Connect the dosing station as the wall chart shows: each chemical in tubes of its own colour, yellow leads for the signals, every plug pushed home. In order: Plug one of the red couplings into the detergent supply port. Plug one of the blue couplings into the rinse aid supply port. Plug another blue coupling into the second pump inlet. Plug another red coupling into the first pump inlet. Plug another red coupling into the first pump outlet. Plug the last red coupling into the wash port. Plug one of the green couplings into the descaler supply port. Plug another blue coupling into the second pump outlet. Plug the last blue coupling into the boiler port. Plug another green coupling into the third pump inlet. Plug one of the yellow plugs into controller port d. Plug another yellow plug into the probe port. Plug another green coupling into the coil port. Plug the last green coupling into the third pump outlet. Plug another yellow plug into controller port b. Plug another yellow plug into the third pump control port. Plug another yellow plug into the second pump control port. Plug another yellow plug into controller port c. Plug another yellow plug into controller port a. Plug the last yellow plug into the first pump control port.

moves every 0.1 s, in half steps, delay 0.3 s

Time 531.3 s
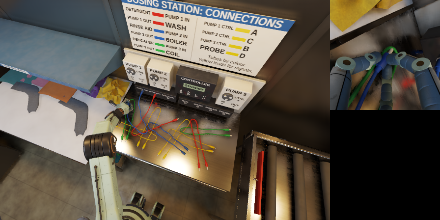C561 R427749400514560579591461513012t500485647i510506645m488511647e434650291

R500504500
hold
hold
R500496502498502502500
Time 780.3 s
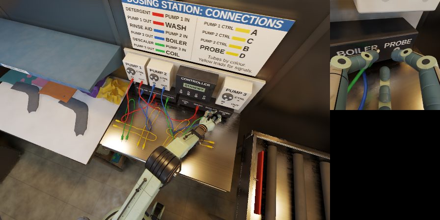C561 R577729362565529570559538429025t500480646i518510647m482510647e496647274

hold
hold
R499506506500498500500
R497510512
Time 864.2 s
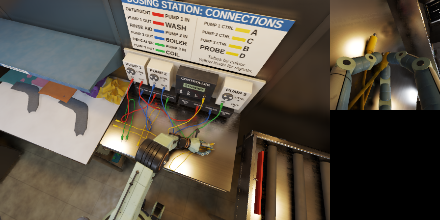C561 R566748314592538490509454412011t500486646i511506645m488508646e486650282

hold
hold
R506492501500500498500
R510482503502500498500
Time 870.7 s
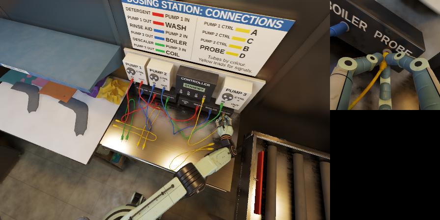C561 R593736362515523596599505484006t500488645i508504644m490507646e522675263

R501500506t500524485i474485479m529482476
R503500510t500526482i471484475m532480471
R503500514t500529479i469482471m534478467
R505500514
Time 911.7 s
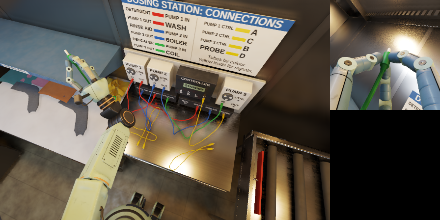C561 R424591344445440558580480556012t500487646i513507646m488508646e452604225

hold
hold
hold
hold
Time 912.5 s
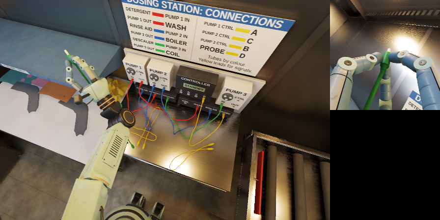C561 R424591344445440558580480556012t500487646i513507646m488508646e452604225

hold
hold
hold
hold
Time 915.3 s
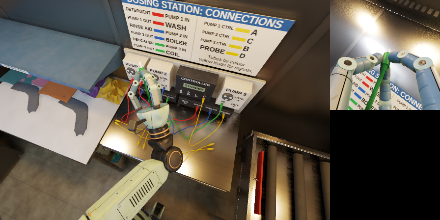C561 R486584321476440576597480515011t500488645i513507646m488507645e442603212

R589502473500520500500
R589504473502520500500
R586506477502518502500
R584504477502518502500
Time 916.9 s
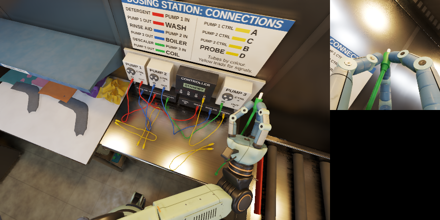C561 R559589299518439577591480463012t500488646i513507646m488508646e465606226

R539510493500508502500
R533510493500508502500
R527510494500506500500
R520510498500504500500
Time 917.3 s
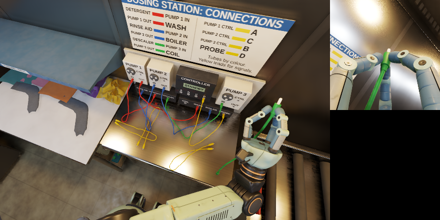C561 R570591296524439575588480456012t500488646i513507646m488508646e473608228

R516512501500504500500
R510510503
R504506500
R500502500
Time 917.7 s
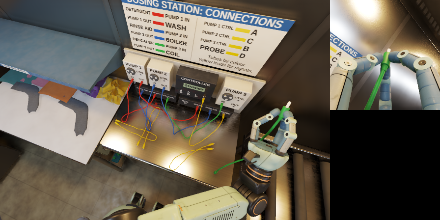C561 R575593295527439574586480453012t500488646i513507646m488508646e477610228

R500500500
hold
hold
hold
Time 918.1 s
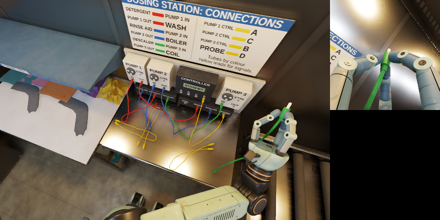C561 R576595295527439574585480452012t500488646i513507646m488508646e478610229

hold
hold
hold
hold
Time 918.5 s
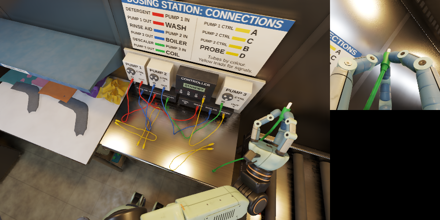C561 R576595295527439574585480452012t500488646i513507646m488508646e478610229

hold
hold
hold
hold
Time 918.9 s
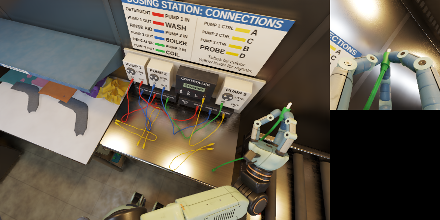C561 R576595295527439574585480452012t500488646i513507646m488508646e478610229

hold
hold
hold
hold
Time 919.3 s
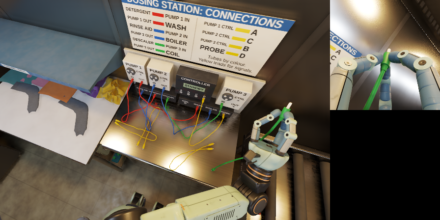C561 R576595295527439574585480452012t500488646i513507646m488508646e478610229

hold
hold
hold
Rt500502499i496500499m506497497
hold
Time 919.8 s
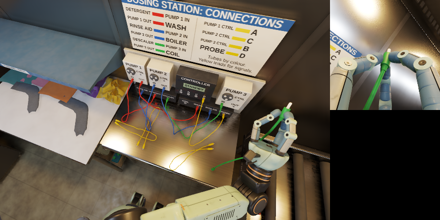C561 R576595295527439574585480452012t500488646i513507646m488508646e478610229

hold
hold
hold
hold
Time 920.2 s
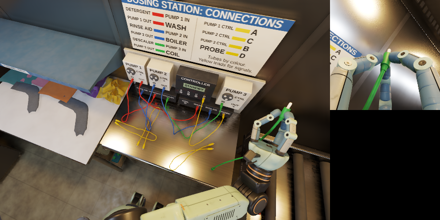C561 R576595295527439574585480452012t500488646i513508646m488508646e478610229

hold
hold
hold
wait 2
Ri497498498
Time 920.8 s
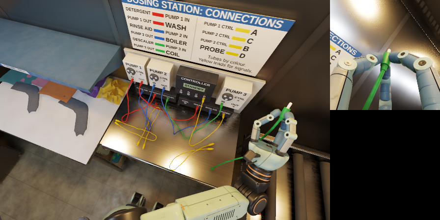C561 R576595295527439574585480452012t500488646i513508646m488508646e478610229

hold
hold
hold
hold
hold
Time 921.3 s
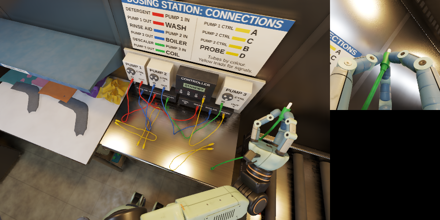C561 R576595295527439574585480452012t500488646i513508646m488508646e478610229

hold
hold
hold
hold
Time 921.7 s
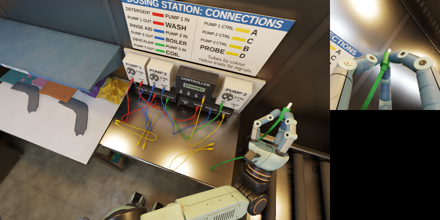C561 R576595295527439574585480452012t500488646i513507646m488508646e478610229

hold
hold
hold
hold
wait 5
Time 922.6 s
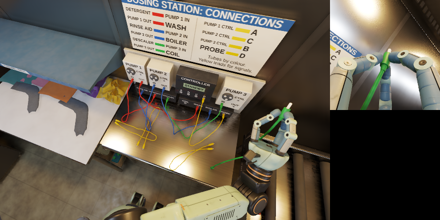C561 R576595295527439574585480452012t500487646i513507645m488508646e478610229

hold
Ri498499499m505496497
hold
hold
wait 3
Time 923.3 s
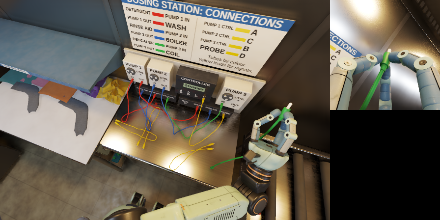C561 R576595295527439574585480452012t500487646i513507645m488508646e478610229

hold
hold
hold
hold
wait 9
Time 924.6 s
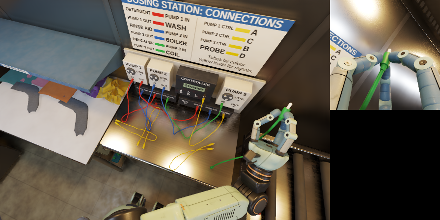C561 R576595295527439574585480452012t500487646i513507645m488508646e478610229

hold
hold
hold
hold
hold
Rt500504498
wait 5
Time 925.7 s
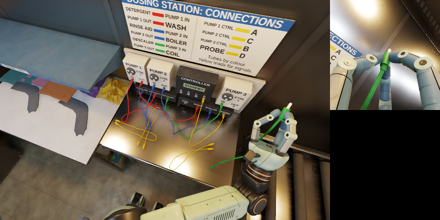C561 R576595295527439574585480452012t500488646i513507645m488508646e478610229

hold
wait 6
R504500504500498500500
R507500511500494500500
R511500517500490500500
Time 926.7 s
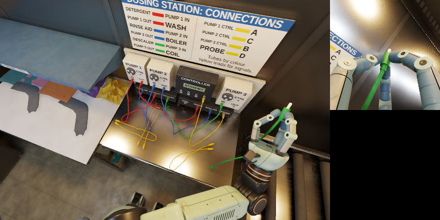C561 R576595295527439574585480452012t500488646i513507645m488508646e478610229

R514500523500486500500
R515504531500480500500
R515510539500476500500
R500528548500472498500
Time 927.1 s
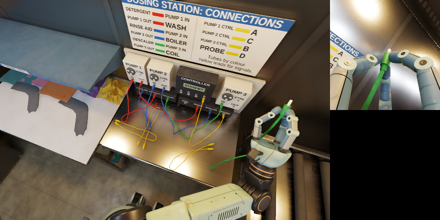C561 R578594298523439575588480457012t500488646i513507645m488508646e481611230

R479542552500470498500
R456544550498472498500
R434538545498474496500
R419528537498478496500
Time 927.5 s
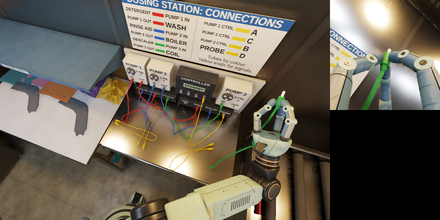C561 R579599308508438578594479475012t500488646i514508645m488508646e491617233

R411520533496482496500t500504498i496498499m506496497
R409516526496484496500t500505497i495497498m507495496
R410516522497486494500
R408520522497488494500
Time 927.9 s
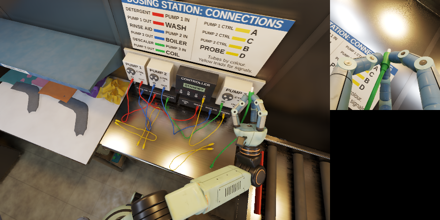C561 R563607317492439579597477492012t500488646i514508646m488508646e492619237

R408524522494490496500
R412530523494492496500
R416536523495490494500
R420544523495490494500
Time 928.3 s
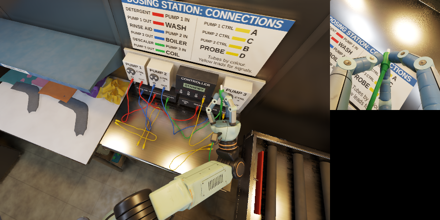C561 R543611322483442579597474501011t500488645i513507646m488507645e483614237

R426548524495492494500
R432556524493496493500
R435564527491498493500
R441570527490500495500
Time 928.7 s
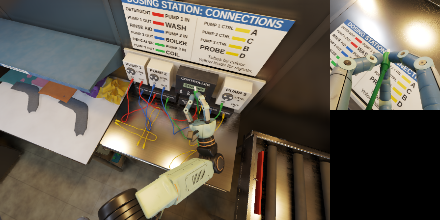C561 R524620327476445580595471508011t500488645i513507646m488507645e475611237

R447576528488502495500
R453580528484502495500
R457582530484502495500
R469582531482502494500t500504498m508497496
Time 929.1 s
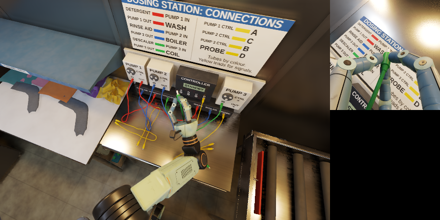C561 R510634333474451583594468510011t500488645i513507646m488507645e473611239

R479584530480504494500
R487588529480506496500
R495586530478508498500
R503586530476508500500
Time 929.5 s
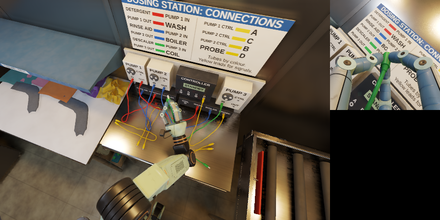C561 R502653340475462589593465512011t500488645i513507646m488507645e473613243

R510584529476510504500
R517586532475512506500
R523588534473514508500
R525586534475514508500
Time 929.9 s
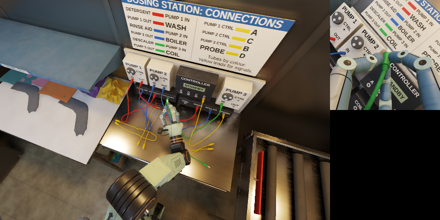C561 R502672347480477595594467512011t500488645i513507646m489508645e477617249

R525584534477514510500
R529584533477514512500i494497497m507495496
R531586533475516516500
R531584535476518518500
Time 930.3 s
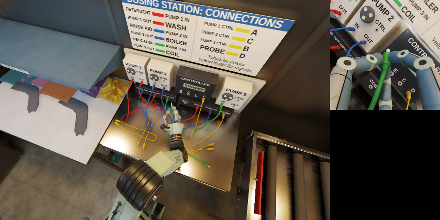C561 R507692355490494599596474508011t500488645i514507646m489508645e481622256

R531580537478518518500
R533580541480518518500
R532576543482520519500
R530568547485520517500
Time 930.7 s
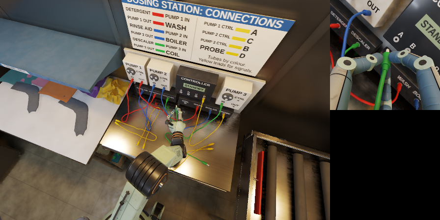C561 R515711362502511599599487500011t500488645i513507646m489508645e484629264

R530560551489518515500
R528550545493516513500
R523538536495512510500
R518526528495508508500t500504499i493497497m505496497
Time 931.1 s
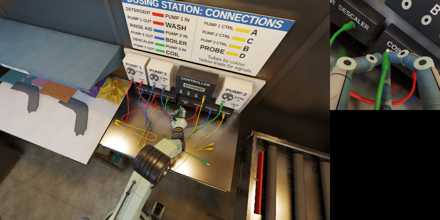C561 R522728372512523596599500487011t500488645i513507646m489507645e487638273

R512518521497506506500
Rt500503499i495498498m504497498
R500502502500502500500i496498498
hold
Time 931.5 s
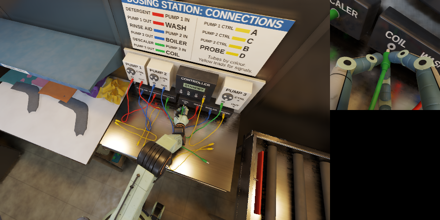C561 R527736380518528594598506480011t500488645i513507646m488507645e488646279

hold
hold
hold
hold
hold
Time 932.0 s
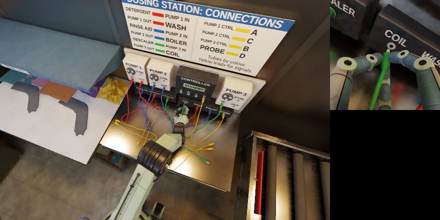C561 R527737380519528594597507478011t500488646i513507646m488507645e488648279

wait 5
R501502506502504498500
R503502510504510498500
R503502512506510499500
R503502510506510499500
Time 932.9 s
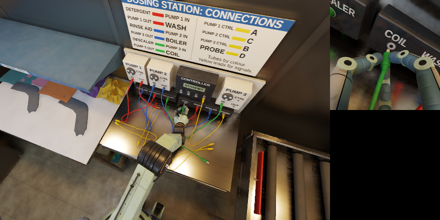C561 R527737381519528594597507478011t500488646i513507646m488507645e488648280

R501504506504508498500
hold
hold
hold
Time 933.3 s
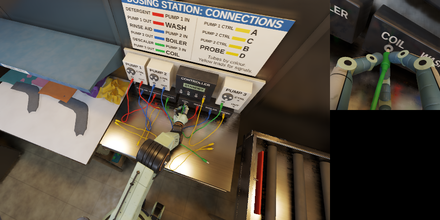C561 R528737383526524593596507471011t500488646i513507646m488507645e486650282

hold
R500498500
R500496500
R500498502
hold
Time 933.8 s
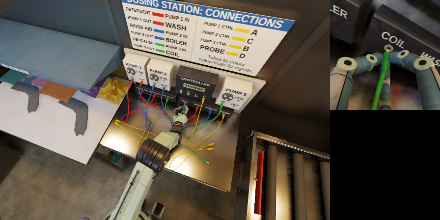C561 R528737383527524593595506470011t500488645i513507646m488507645e486650282

R500500504
R501500506
R503500506
R503500506
